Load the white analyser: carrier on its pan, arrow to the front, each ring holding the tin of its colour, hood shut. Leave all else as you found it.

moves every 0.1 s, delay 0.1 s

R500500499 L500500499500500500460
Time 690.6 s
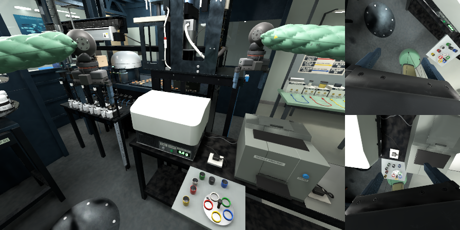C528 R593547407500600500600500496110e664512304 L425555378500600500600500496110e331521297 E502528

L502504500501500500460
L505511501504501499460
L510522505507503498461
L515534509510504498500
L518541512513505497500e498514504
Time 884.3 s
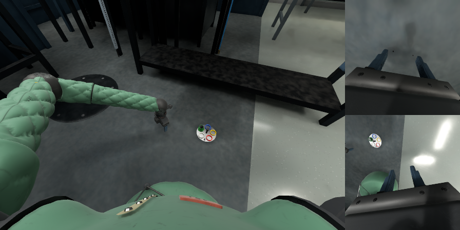C552 R631555332499600500600501491041e699548238 L485700378500600501557501418076e378586348 E500552

hold
L499506498
L499511496500500499500
L499513497
L499511500
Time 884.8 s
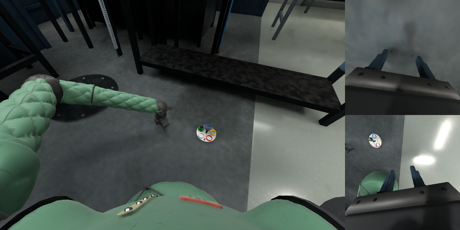C552 R631555332499600500600501491041e699548238 L485703376500600500557500418076e378589347 E500552

L500507500
hold
hold
hold
hold
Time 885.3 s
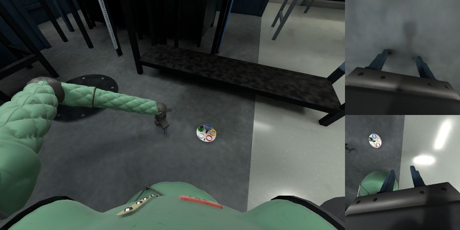C552 R631555332499600500600501491041e699548238 L485705376500600500557500418076e379590347 E500552

hold
L500501500
hold
L500502500
hold
L500502500
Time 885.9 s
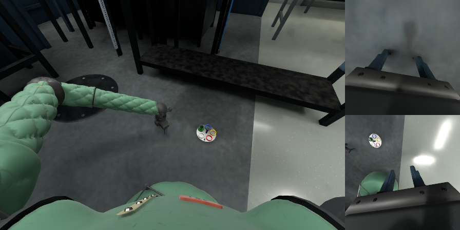C552 R631555332499600500600501491041e699548238 L485706376500600500557500418076e379590347 E500552

hold
L500500500
hold
hold
hold
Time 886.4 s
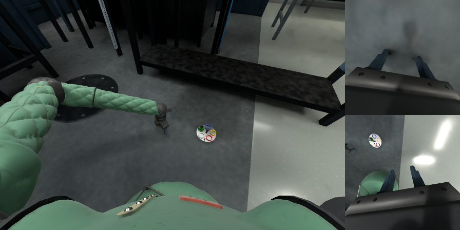C552 R631555332499600500600501491041e699548238 L485706376500600500557500418076e379590347 E500552

hold
hold
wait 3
L500500500500500500460
L500500500500500500460
L500500500500500500460
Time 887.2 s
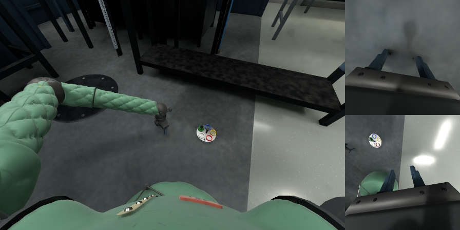C552 R631555332499600500600501491041e699548238 L485706376500600500557500418076e379590347 E500552

L500501499500500500460
L500501500500500500470
hold
L500500500
hold
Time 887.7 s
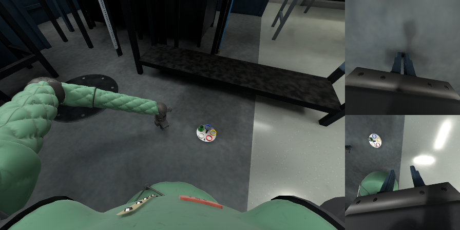C552 R631555332499600500600501491041e699548238 L485706376500600500557500418002e379590347 E500552

L500499500
L499492501
L498484503
L495477508
L491476514
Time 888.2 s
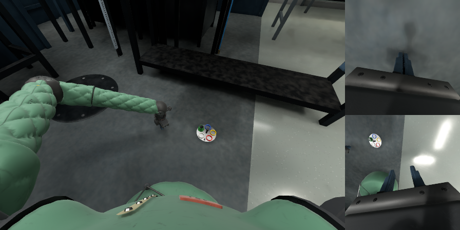C552 R631555332499600500600501491041e699548238 L484702377500600500557500418002e378588347 E500552

L483485526e491486499
L475495537e493489499
L471500542e493492498
L469500546
L470500545
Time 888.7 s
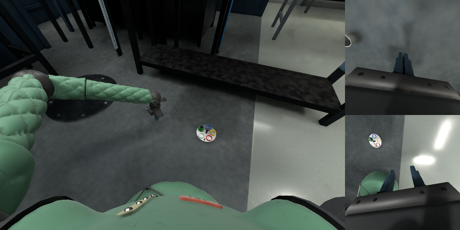C552 R631555332499600500600501491041e699548238 L474695393500600500557500418002e373581347 E500552

L471500545
L472501543e502497502
L474502539
L480504529
L488507516
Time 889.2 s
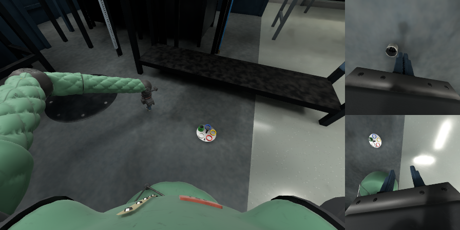C552 R631555332499600500600501491041e699548238 L458695417500600500557499418002e373580347 E500552

L495505507
L499503502
hold
L501501500
hold
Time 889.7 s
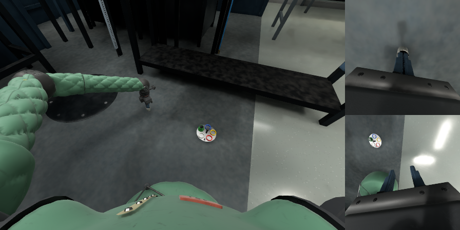C552 R631555332499600500600501491041e699548238 L455697421500600500557500418002e374582347 E500552

hold
hold
hold
hold
hold
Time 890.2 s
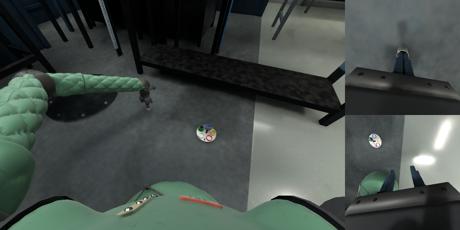C552 R631555332499600500600501491041e699548238 L455697421500600500557500418002e374582347 E500552

L500500500500501500514
hold
hold
hold
L500498500500499500500
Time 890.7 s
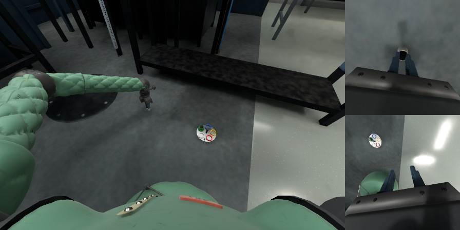C552 R631555332499600500600501491041e699548238 L455697421500600500557500418016e374582347 E500552

L500492500500497500500
L499487500500495500532
L499487499500494500500
L500490499500495500500
hold
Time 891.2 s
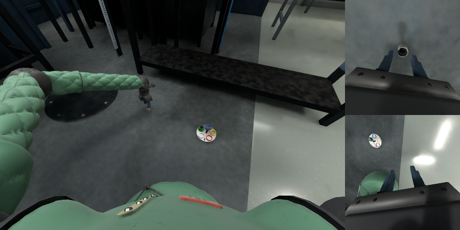C552 R631555332499600500600501491041e699548238 L455692421500600500563500422048e372580347 E500552

L500500501
hold
hold
L499505500
L499511500e504503501
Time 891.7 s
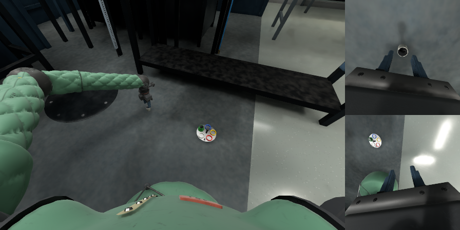C552 R631555332499600500600501491041e699548238 L455691421500600500564500423048e372579347 E500552

L500518500e506508501
L501522500501500499500e507512501
L500521499
L500513500
L500506501
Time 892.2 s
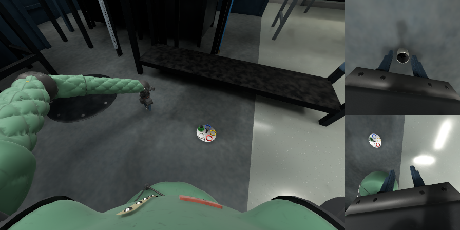C552 R631555332499600500600501491041e699548238 L455701421501600500564500423048e375584347 E500552

hold
hold
L499500500500500500478
hold
hold
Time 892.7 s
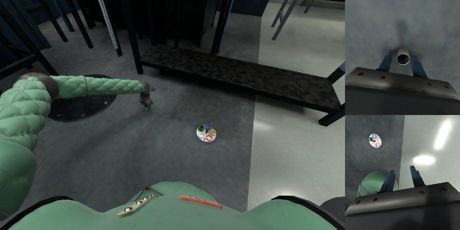C552 R631555332499600500600501491041e699548238 L454702422500600500564500423036e375585347 E500552

hold
L500499499
L501493499
L503485499
L511478494
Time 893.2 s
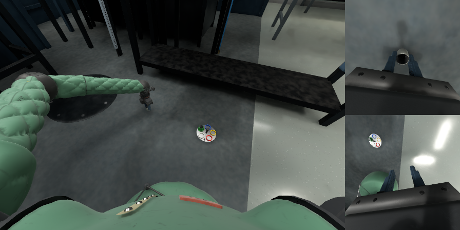C552 R631555332499600500600501491041e699548238 L455700421500600500564500423031e374584347 E500552

L521476487
L532485480e508492507
L541495474e515497510
L544498472
L546498472500500500500
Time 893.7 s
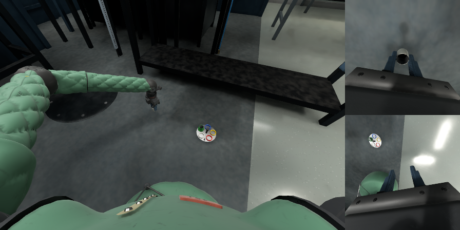C552 R631555332499600500600501491041e699548238 L471691411500600500564500423031e376579349 E500552

L545499473
L545500473e525505511
L544500473e526504511
L546499471e528506511
L545499471e529508510
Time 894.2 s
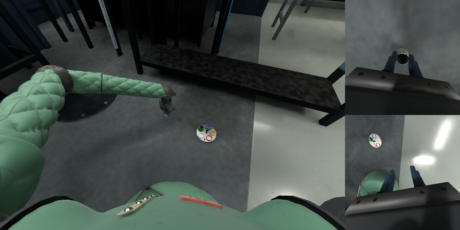C552 R631555332499600500600501491041e699548238 L495691396500600501564500423031e388582355 E500552

L545499472e530509509
L545499472e533509509
L544500472e533509508
L545499472e534510507
L546499472e537509507
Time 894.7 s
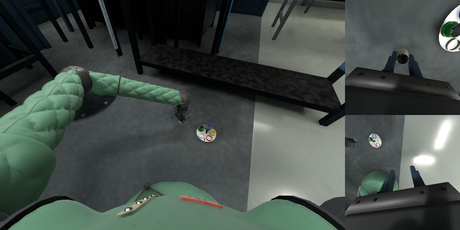C552 R631555332499600500600501491041e699548238 L520691381500600500564500423031e405586360 E500552

L545499473e538509506
L544499473e538508505
L544499473
L541499475
L530499481
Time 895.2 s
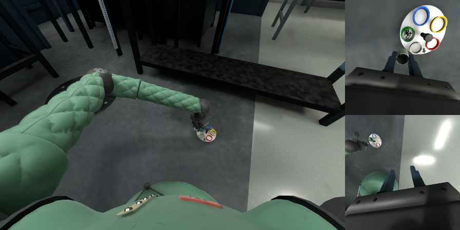C552 R631555332499600500600501491041e699548238 L545690366500600500564500423031e426591363 E500552

L519498487
L509500495
hold
hold
hold
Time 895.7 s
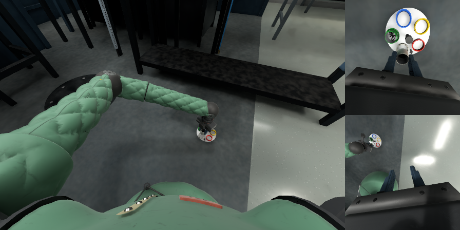C552 R631555332499600500600501491041e699548238 L552689361500600500564500423031e434593363 E500552

hold
hold
L500506499
L499512499
L499517499e504507498
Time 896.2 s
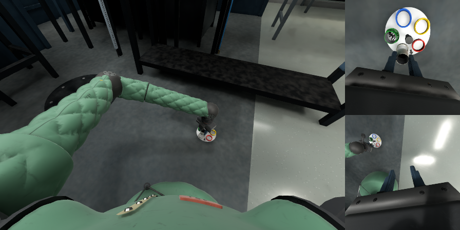C552 R631555332499600500600501491041e699548238 L552691361500600500564500423031e434594362 E500552

L500518500
L500515500
L499511500
L499506500500500500500
L500502500500500500510
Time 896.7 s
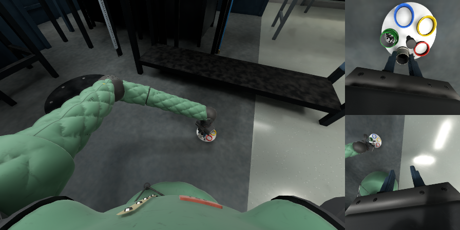C552 R631555332499600500600501491041e699548238 L552699361500600500564500423031e435598361 E500552

L500500500
hold
hold
L500499500
L501492500
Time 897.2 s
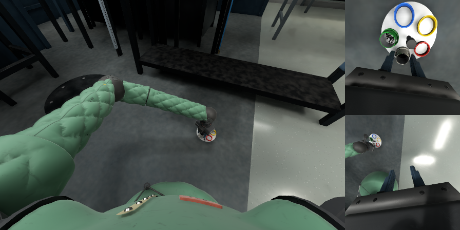C552 R631555332499600500600501491041e699548238 L552699361500600500564500423041e435598361 E500552

L503483502500499500500
L511475508500497500500
L520471513500494500500e515486505
L521477513500494500500
L517488510500495500500
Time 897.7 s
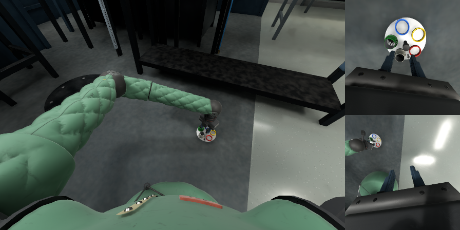C552 R631555332499600500600501491041e699548238 L558688365500600500568500427041e438594363 E500552

L509497506
L504500503
hold
hold
hold
L500509500
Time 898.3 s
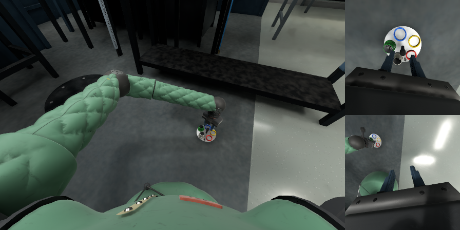C552 R631555332499600500600501491041e699548238 L561686367500600500571500429041e442593363 E500552

L501517501
L501520500
L500518500
L500511500
hold
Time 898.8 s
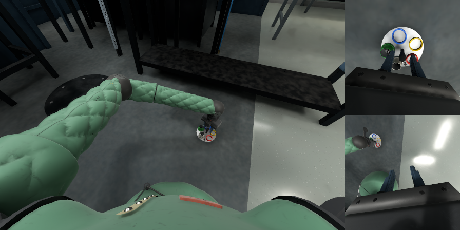C552 R631555332499600500600501491041e699548238 L562694367500600500571500429041e444597361 E500552

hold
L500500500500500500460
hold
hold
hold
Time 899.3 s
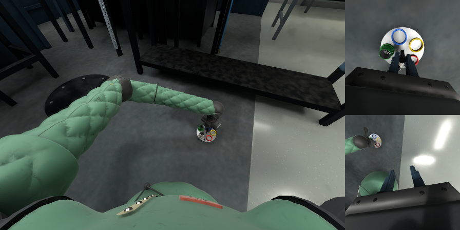C552 R631555332499600500600501491041e699548238 L562695367500600500570500429017e444598361 E500552

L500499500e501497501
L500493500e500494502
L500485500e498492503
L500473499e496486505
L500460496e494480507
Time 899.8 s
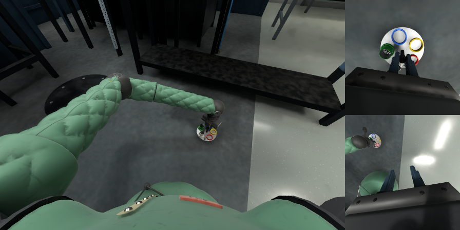C552 R631555332499600500600501491041e699548238 L562690367500600500571500429017e444595362 E500552

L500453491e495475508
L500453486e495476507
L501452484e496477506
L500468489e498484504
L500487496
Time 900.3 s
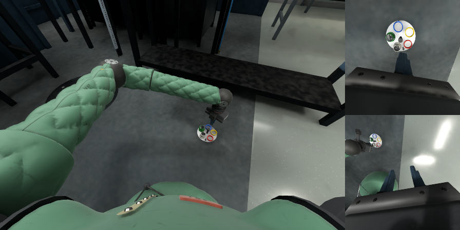C552 R631555332499600500600501491041e699548238 L562665361500600500570500429000e440583366 E500552

hold
hold
L500505501500500500540
L500512503500500500540
L500521505500500500540
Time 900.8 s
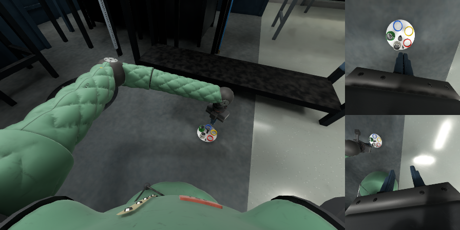C552 R631555332499600500600501491041e699548238 L562665361500600500570500429012e440581366 E500552

L501528507
L501531509
L501531508e506514496
L501523506
L501513504
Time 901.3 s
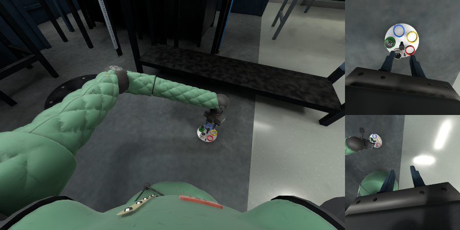C552 R631555332499600500600501491041e699548238 L563680365500600500570500429041e442589364 E500552

L500507502
hold
L500501500
hold
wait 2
L499505501
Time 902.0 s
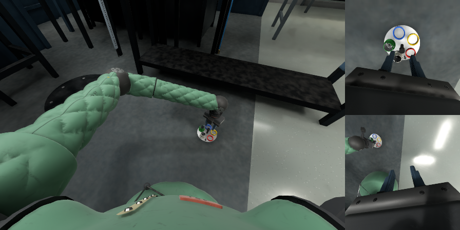C552 R631555332499600500600501491041e699548238 L563683366500600500570500429041e443591364 E500552

L499512502
L500519502
L500523501
L500521501
L500515501
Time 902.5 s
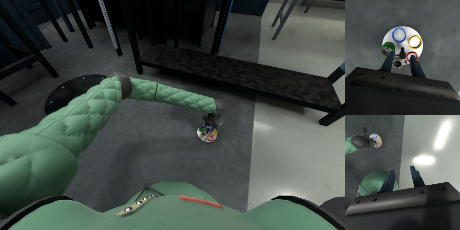C552 R631555332499600500600501491041e699548238 L563693367500600500570500429041e445597362 E500552

L500507500
hold
hold
L500500500500500499460
hold
hold
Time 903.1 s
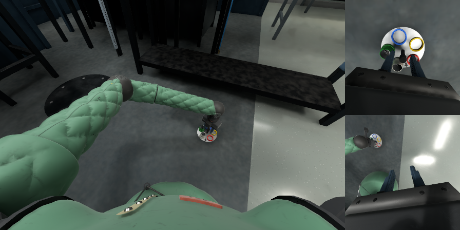C552 R631555332499600500600501491041e699548238 L563695367500600500570500429041e444598361 E500552

hold
hold
hold
L500497500e502495502
L500491500
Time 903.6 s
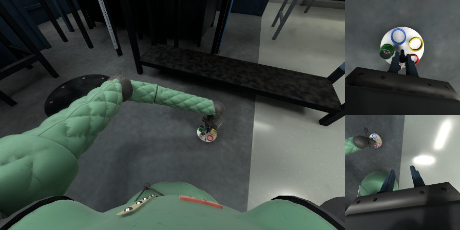C552 R631555332499600500600501491041e699548238 L563695367500600500570499429017e444598361 E500552

L500479499
L499466497
L500455494
L500453489e496476507
L501450485e497472508
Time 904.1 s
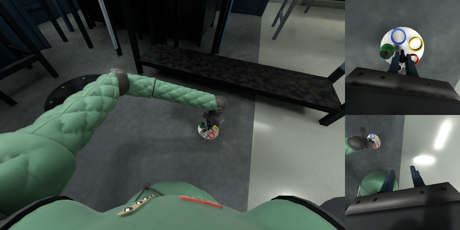C552 R631555332499600500600501491041e699548238 L562681365501600500570500429017e442590364 E500552

L500450484e497473507
L499451484e497475506
L500449484
L500450483
L500451483
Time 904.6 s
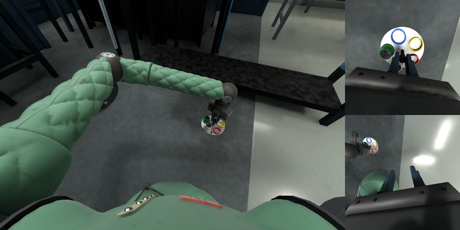C552 R631555332499600500600501491041e699548238 L562653357501600500570500429017e439575367 E500552

L500453484e502476503
L500457485e503475503
L500465489
L499475492
L500485495
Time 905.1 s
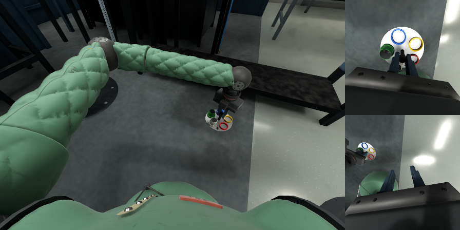C552 R631555332499600500600501491041e699548238 L562629349500600500570500429017e439563369 E500552

hold
L500500500
hold
hold
hold
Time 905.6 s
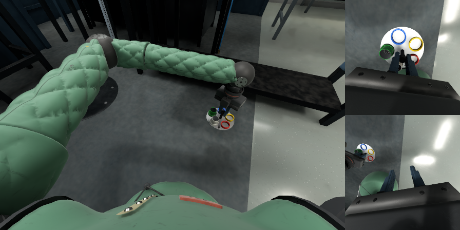C552 R631555332499600500600501491041e699548238 L562626348500600500570499429017e439561369 E500552

hold
L500499500
R499497499e500496500 L500496500e502496500
R499493499e500492500 L500493500e502492500
R499490499e500489500 L500489499e502489500
R500488500e500487500 L499487499e501488500
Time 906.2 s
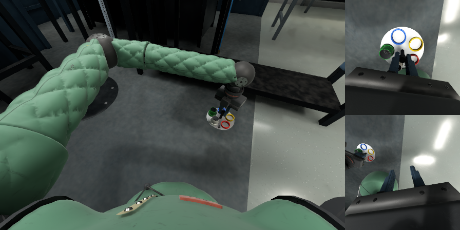C552 R631555332499600500600501491041e698548238 L563626348500600500570500429017e439561369 E500552

R500484500e500484500 L499484500e501484500
R499481499e500482501 L499481500e501482500
R499478499e500481502 L500477500e502480500
R499477499e500481502 L500476500e502480500
R499479499e500481501 L500479499e502481500
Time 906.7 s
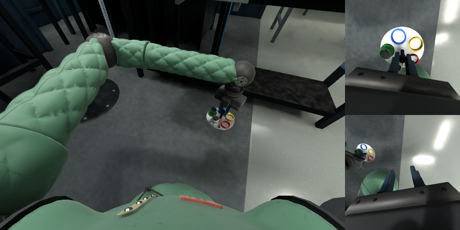C552 R631554332499600500600501491041e698548238 L563625348500600500570500429017e439560369 E500552

R500482500e500482500 L499482499e501483500
R500482500e500482501 L499481500e501483500
R499483499e500483500 L500482500e501483500
R499484499e500483500 L500483499e502484500
R499484499e500483500 L500484499e502484500
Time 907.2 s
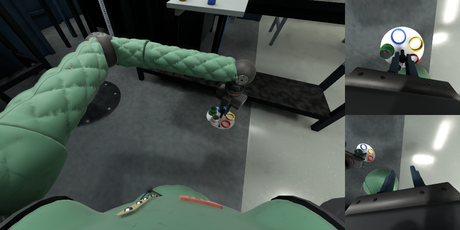C552 R631553332499600500600501491041e698547238 L563624348500600500570499429017e439560369 E500552

R499483499e500483501 L499483500e501483500
R499482500e500483501 L499482500e501483500
R499482500e500483501 L499481499e501483500
R499484499e500483500 L500483499e502484500
R500483499e500483500 L500482500e502484500
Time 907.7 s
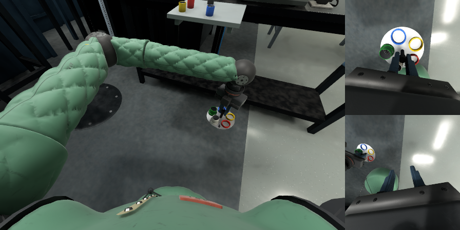C552 R631553332499600500600501491041e698547239 L562624348500600500570500429017e439559369 E500552

R500484499e500484500 L499484500e502485500
R499485499e500485501 L499485500e501485500
R499485499e500485501 L500484499e502486500
R499484499e500484501 L500483499e502485500
R499485499e500484500 L499485499e502485500
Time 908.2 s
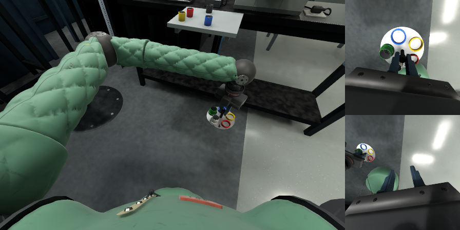C552 R631553332499600500600501491041e698547238 L563623348500600500570500429017e439559369 E500552

R499484500e500484501 L499484500e501484500
R499485500e500485501 L499484500e502485500
R499486499e500486500 L500485500e502486500
R499486499e500486500 L500485499e502487500
R499485499e500486501 L499485499e501486499
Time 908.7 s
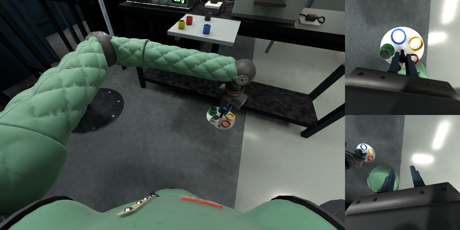C552 R631553332499600500600501491041e698546238 L563623348500600500570500429017e439559369 E500552

R499486499e500486500 L499486499e501486500
R500486499e500485500 L499486500e502487500
R500486499e500485500 L500485500e502486500
R499485499e500485501 L500484500e502485500
R499485499e500485501 L499484499e502486500
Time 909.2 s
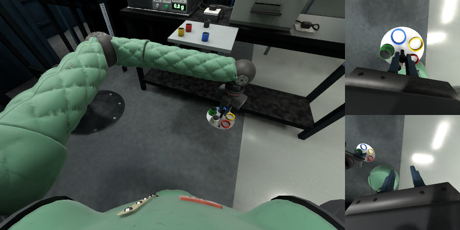C552 R631553332499600500600501491041e698547238 L562624348500600500570500429017e439559369 E500552

R499485499e500485501 L499485499e501486500
R499484499e500485501 L499484499e502485500
R499486499e500486501 L499485499e502486500
R499486500e500486501 L500485500e502486500
R499486499e500486501 L500486500e502487500
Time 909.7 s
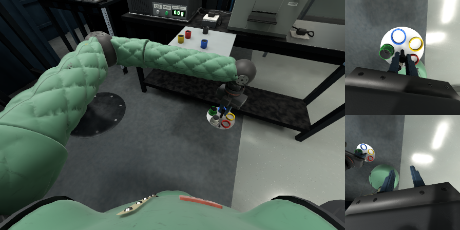C552 R631553332499600500600501491041e698547238 L562623348500600500570500429017e439559369 E500552

R499486499e500486501 L499486499e502487500
R499486499e500486501 L499486499e501487500
R499486499e500486501 L499485499e501486499
R499487499e500486500 L499486499e502487500
R499486499e500485500 L499485500e502486500
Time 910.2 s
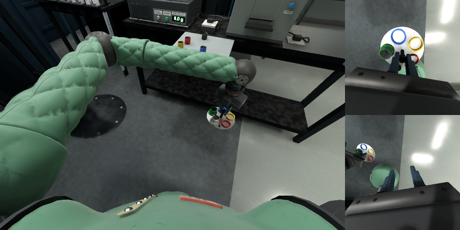C552 R631553332499600500600501491041e698547238 L562623348500600500570499429017e439559369 E500552

R499485499e500485501 L500485500e502486500
R499485499e500486501 L500485499e502486500
R499486499e500486501 L499485499e502486500
R499486499e500486501 L499485499e501486499
R499485499e500485501 L499485499e502486500
